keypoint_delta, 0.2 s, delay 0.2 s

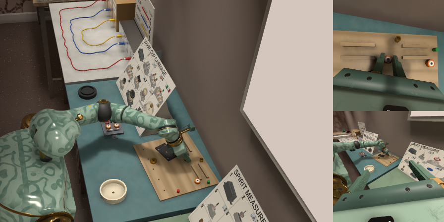R -54 1021 658, 40 22 89, 91 -24 -35, 110. L 201 1321 1247, 49 87 10, 20 -1 -98, 23. Base. Camera 1347, 5 65 76, 100 -8 0

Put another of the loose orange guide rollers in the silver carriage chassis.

R500500500 L499483500495499522504499477 B500500500
